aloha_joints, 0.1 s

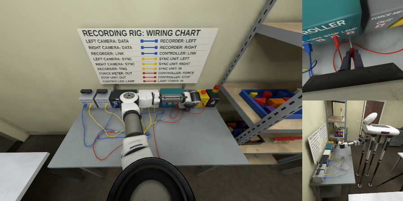R joints -23 83 98 104 -57 -81 -87, 754 -246 65, 41 0 -91, 1 -100 1, 12. Torso joints 679. Base. Head 0 46. Camera 251 0 672, 70 0 -72, 0 -100 0
[-0.394, 1.457, 1.713, 1.821, -1.003, -1.417, -1.510, 0.11, 0.679, 0.000, 0.000, 0.000, 0.000, 0.798]

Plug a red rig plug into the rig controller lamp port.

[-0.383, 1.455, 1.709, 1.802, -1.005, -1.414, -1.502, 0.00, 0.679, 0.000, 0.000, 0.000, 0.002, 0.798]
